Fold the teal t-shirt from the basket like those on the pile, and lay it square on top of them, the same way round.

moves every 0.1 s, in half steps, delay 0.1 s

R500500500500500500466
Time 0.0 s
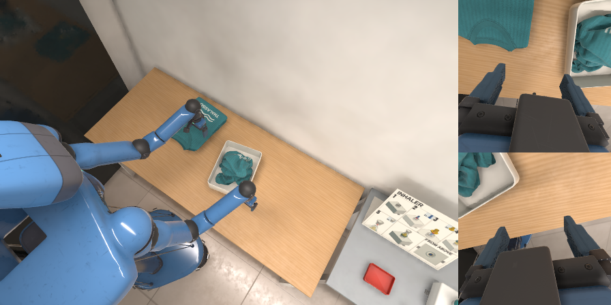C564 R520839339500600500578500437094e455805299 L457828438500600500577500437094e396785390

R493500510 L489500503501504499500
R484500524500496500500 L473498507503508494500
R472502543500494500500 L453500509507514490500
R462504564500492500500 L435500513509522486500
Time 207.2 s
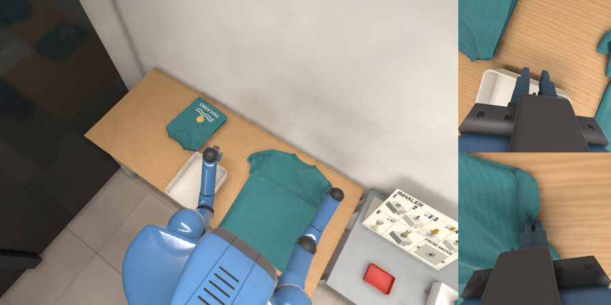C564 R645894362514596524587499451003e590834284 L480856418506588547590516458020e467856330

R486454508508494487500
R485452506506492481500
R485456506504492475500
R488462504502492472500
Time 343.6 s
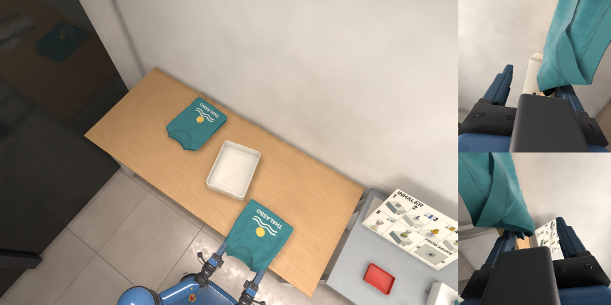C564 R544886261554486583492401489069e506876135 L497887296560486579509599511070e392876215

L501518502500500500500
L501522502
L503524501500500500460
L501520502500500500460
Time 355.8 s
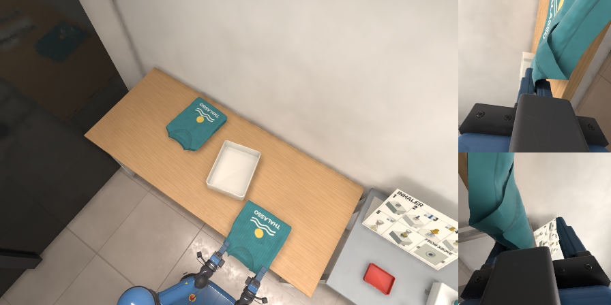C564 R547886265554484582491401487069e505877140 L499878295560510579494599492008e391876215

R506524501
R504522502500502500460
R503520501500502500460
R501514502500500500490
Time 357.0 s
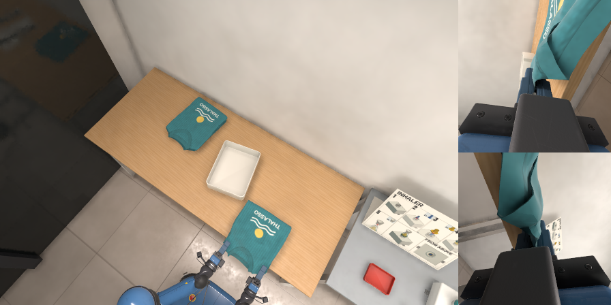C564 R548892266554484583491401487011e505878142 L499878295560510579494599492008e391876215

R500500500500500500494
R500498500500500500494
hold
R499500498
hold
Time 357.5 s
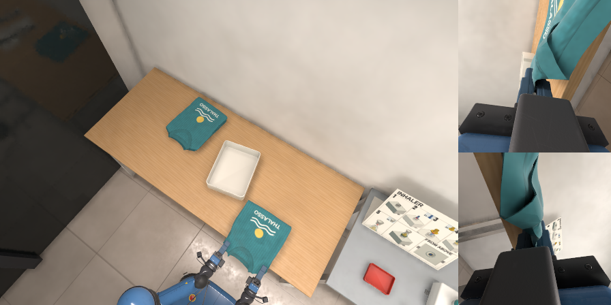C564 R548892266554484583491401487011e505878142 L499878295560510579494599492008e391876215

hold
hold
hold
R503490501497500502500 L500498500498500501500
R504478502492500506500 L501498502
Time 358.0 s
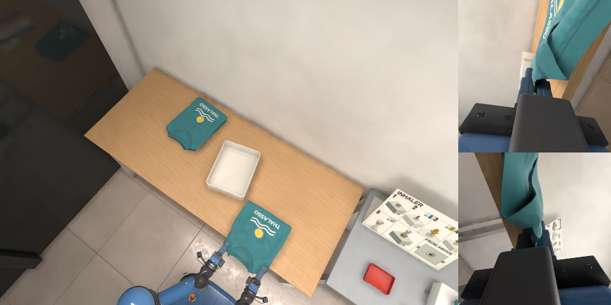C564 R548892266554485583491401488011e505878142 L499878295560511579493599492008e391876215

R504468502487500509500 L501494504497500502500
R505460504485500510500 L500490507495500503500
R504458507485500510500 L503484508496500505500
R507458510485500510500 L506482508498500504500
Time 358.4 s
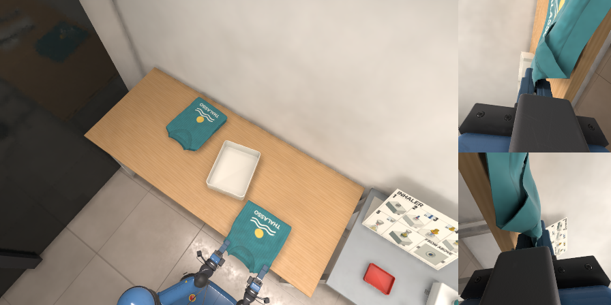C564 R549885267555497584498400497011e504877139 L499876297560514579492599489008e392876215

R508458512484500508500 L507480510497500502500
R508456512482500509500 L506476513495500503500
R510454515482500512500 L508470519493500504500
R515452519482500512500 L510466522490500507500
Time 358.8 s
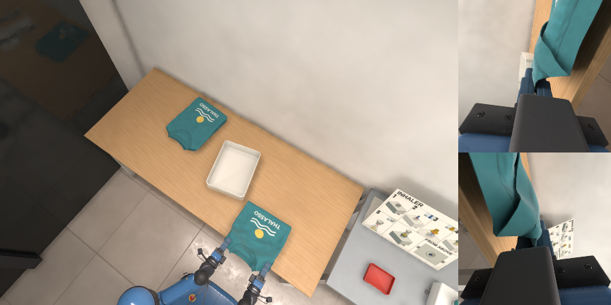C564 R551875269555511583506401509011e504878141 L500871299559518579489598486008e396877216

R517450525482500512500 L515460526487498509500
R518448531482502512500 L520456530486498512500
R521450534482500509500 L522452533486500512500
R521452534482500509500 L523448535487500509500
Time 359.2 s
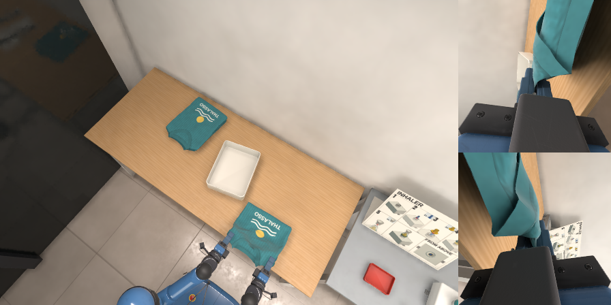C564 R555864275554527580515404522011e506881155 L504862305557529577482596477008e408880221

R522452533485502510500 L524446537487498509500
R522454533485502510500 L524448537487498509500
R525456534485502510500 L526450538488498511500
R525454534485502510500 L527450540488498511500
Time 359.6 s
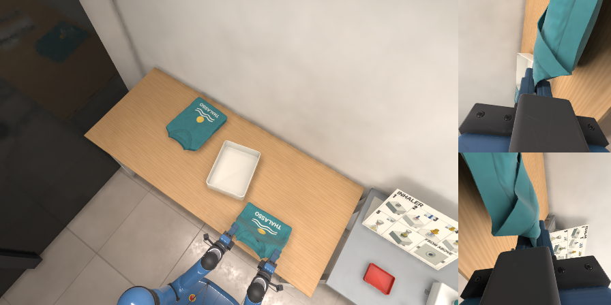C564 R560853282552539576522408533011e511881176 L510851313554540574476592468008e427881234

R525452534487502509500 L527450540487498509500
R525454534487502509500 L528452539487498509500
R525454534487502509500 L528452539487498509500
R522454533487500509500 L528452539487498509500
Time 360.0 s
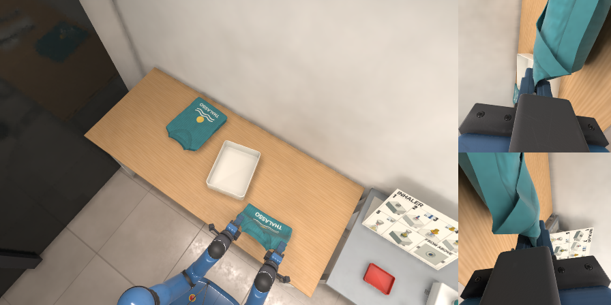C564 R565843290549551571529414542011e519876197 L516840322550551570470586459008e446875249

R519460528488500508500 L523458535488500508500
R516472523492502506500 L515466526492500506500
R507482514495502503500 L507478514495500503500
L502490503
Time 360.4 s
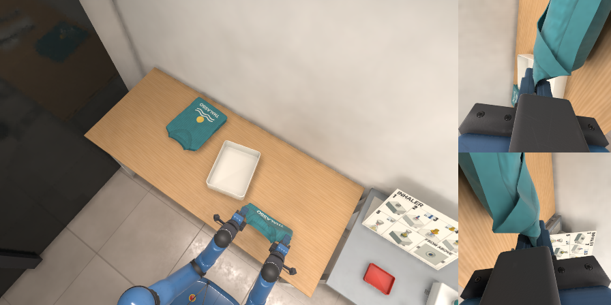C564 R569836296547558566533419548011e525868213 L521832329547559566466581452008e459865262

R499496498
hold
R500500500
hold
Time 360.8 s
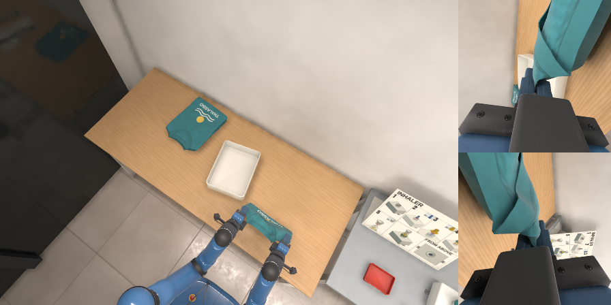C564 R569835296547558566533419548011e526867215 L521831329547559566466581452008e461864263

R500498500 L500498500
R499490498e502492499 L500490500e502492499
R499480498e502480499 L500478500e500480500
R499468498e502468499 L499468498e500468500
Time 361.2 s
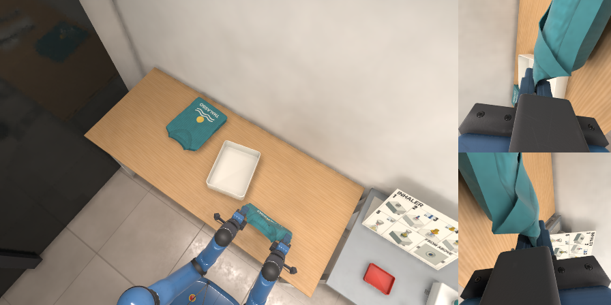C564 R570834296547558566533419548011e526866215 L521830329547559566466581452008e461864263

R499458498e501460502 L499460498e502460499
R500448500e503454505 L499450498e505454504
R500448500e504452507 L499448498e508452504
R500454500e502456503 L500454500e504456502
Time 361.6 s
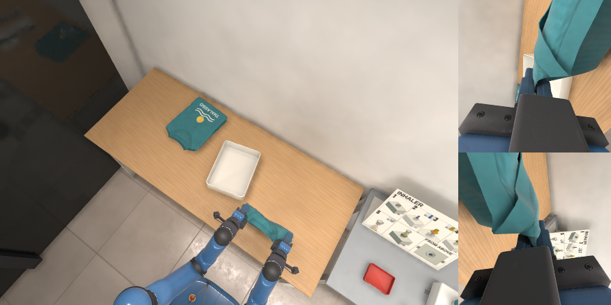C564 R569824296547558566533419548011e526858215 L521820329547559566466581452008e461855263

R500458500e500460500 L500458500e500460500
R499460498e500460500 L499458498e500460500
R499458498e500460500 L499458498e500460500
R499458498e501458502 L500458500e500458500
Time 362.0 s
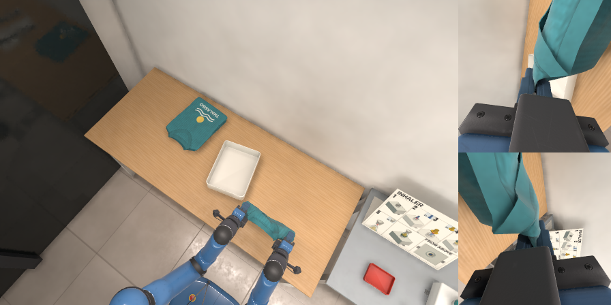C564 R569815296547559566534419548011e526848216 L521811329547559566466581452008e462846264

R500458500e501458502 L500458500e500458500
R500458500e500458500 L500458500e500458500
R500460500e502458499 L499460498e499460498
R499458498e502460499 L499458498e500460500
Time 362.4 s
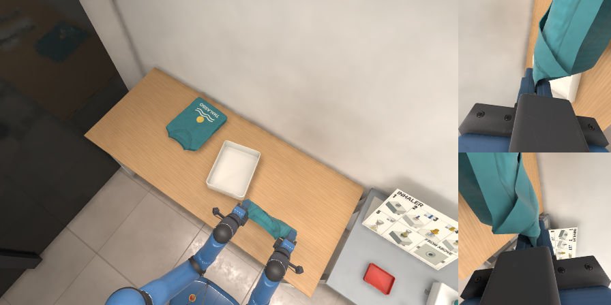C564 R570806297547558566534419548011e526839216 L521802329547559566466581452008e462836264

R499458498e500460500 L499458498e500460500
R499458498e500458500 L500458500e500460500
R500460500e502460499 L500460500e499460498
R500464500e499462496 L499464498e498462497
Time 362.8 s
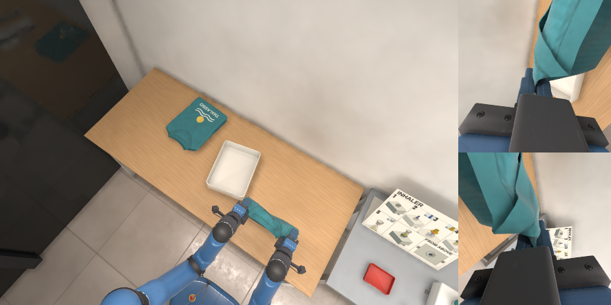C564 R569797296547558566534419548011e526830216 L521793329547559566466581452008e462827264

R500472500e499466491 L499472498e493466493
R499482498 L500484500
L500494500
hold
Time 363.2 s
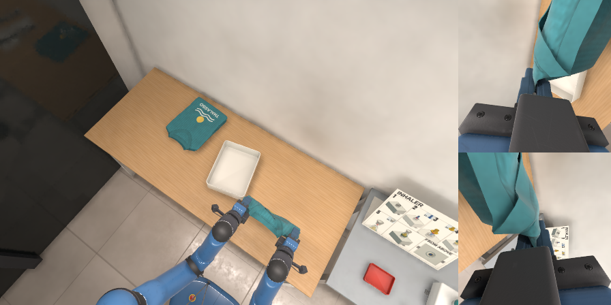C564 R569792296547558566534419548011e526823215 L521788329547559566466581452008e461821263

hold
hold
hold
R499498498
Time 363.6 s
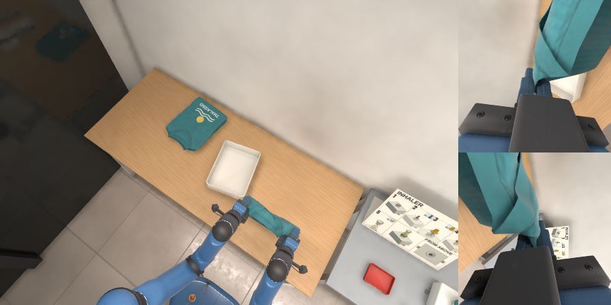C564 R570792297547558566534419548011e526823215 L521788329547559566466581452008e461821263

hold
hold
hold
hold
hold
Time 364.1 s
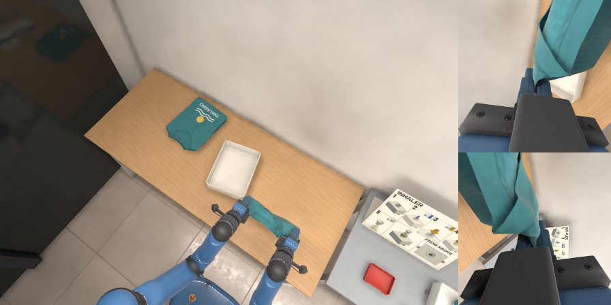C564 R570792296547558566534419548011e526823215 L521788329547559566466581452008e461821263

hold
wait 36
B500501500
B501504500
B503509499
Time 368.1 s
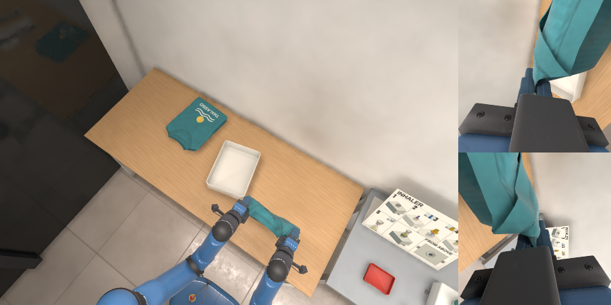C564 R569792297547558566534419548011e526823215 L521788329547559566466581452008e461821263

B505514499
B507520499
B509525498
L495500503 B510530497
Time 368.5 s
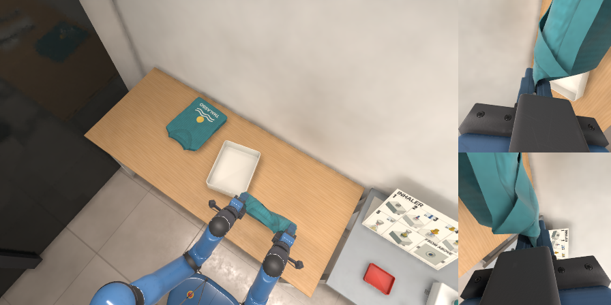C564 R566792302547558566534419548011e522823220 L517788335547559566465581452008e457821268

B511535497
B513539497
B515543497
B516547497
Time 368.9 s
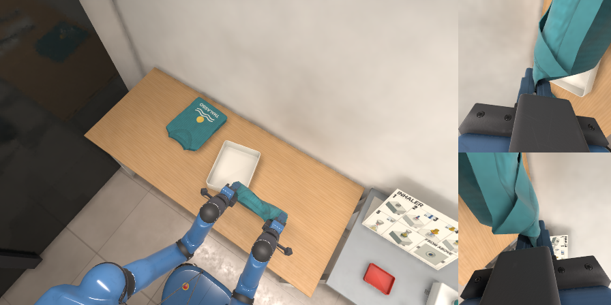C564 R556792314548558566534419547011e513823232 L508787348548559565465581453008e449821281

B517552496
B518555496
B520558495
B521560495
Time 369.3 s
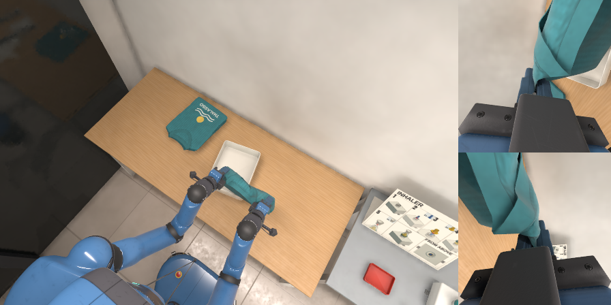C564 R543792333549558565535419547011e499823250 L495788367548559565464581453008e435821300

B521563495
B522565495
B523566495
B523568495
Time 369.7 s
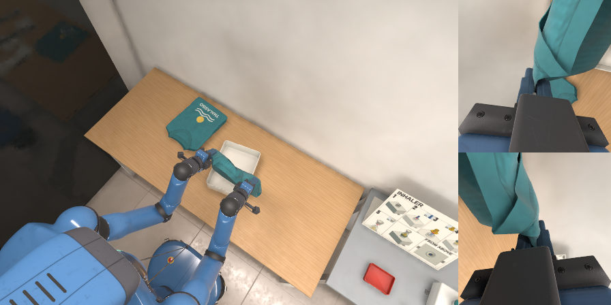C564 R528792355550558564535419546011e483823273 L480788390549559564464581454008e420821323

B523569495
B523569495
B523569495
B523568495
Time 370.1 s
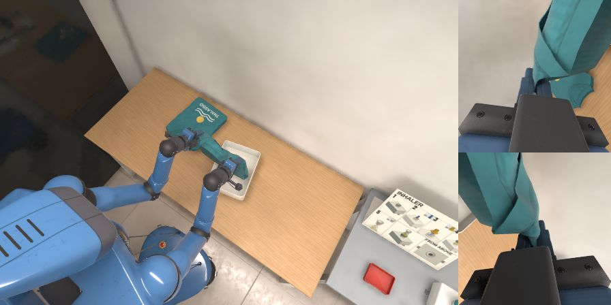C564 R511792380551558563536419546011e465823298 L464788416550559563463581454008e403821350

B523568495
B522566495
B522565495
B521563495
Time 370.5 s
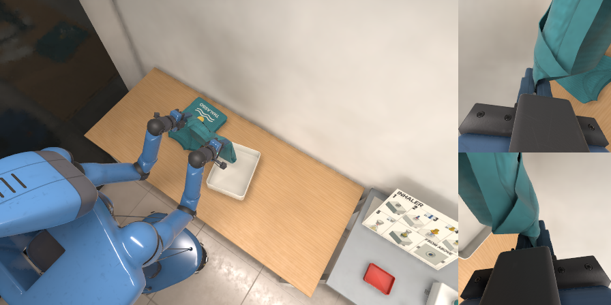C564 R495792404552558563537419545011e448823323 L449788441551559562462581455008e386821376

B521560495
B520557496
B518554496
B517551496
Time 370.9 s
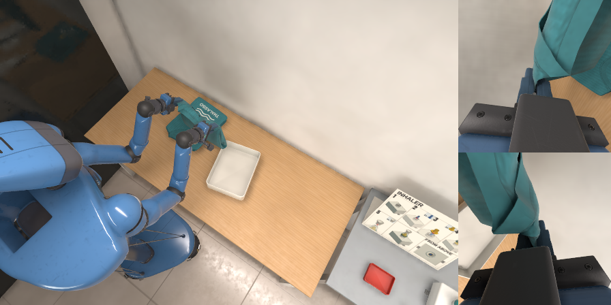C564 R482792426553558562537419545011e433823346 L436788463552559562462581455008e372821399

B516547496
B514543497
B513538497
B512534497
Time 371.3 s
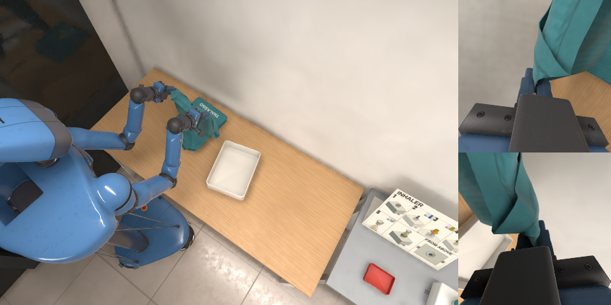C564 R471792443553559561538419545011e422823364 L426788480553559561461581455008e361821418

B510529498
B508524498
B506519498
B504514499
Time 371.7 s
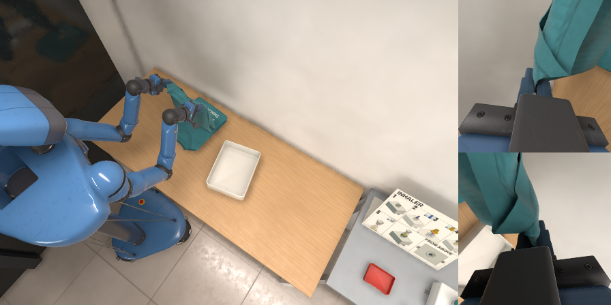C564 R466792453554559561538419544011e415823375 L421788491553559561461581456008e355821430

B503509500
hold
hold
hold
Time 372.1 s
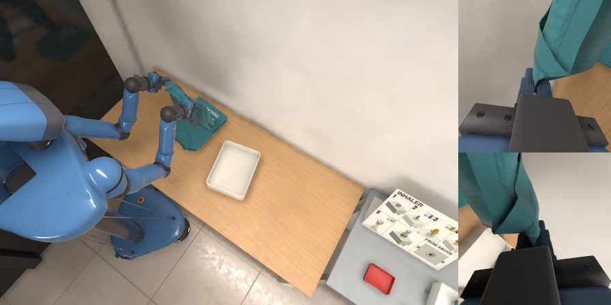C564 R464792456554558561538419544011e412823379 L419788493553559561461581456008e352821434

hold
hold
hold
hold
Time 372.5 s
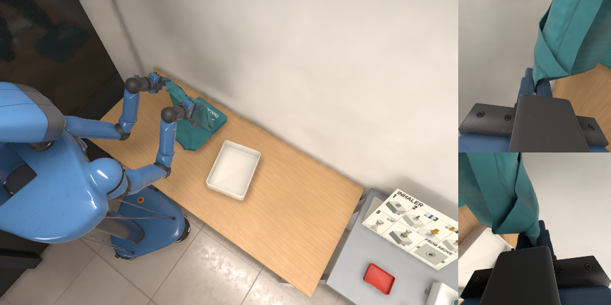C564 R464792455554558561538419544011e412823379 L419788493553559561461581456008e353821433

hold
hold
hold
hold
